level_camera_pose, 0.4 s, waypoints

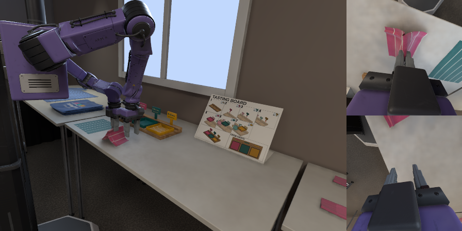R -174 364 865, 0 100 1, 67 -1 74, 45. L -292 400 994, 1 100 0, -81 0 59, 8. Base. Camera 473, 2 29 96, 100 -8 0
R457591466500600501567499574045 L427600498501600500419500559008 B500500500

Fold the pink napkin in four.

L427592499500600500419500559007
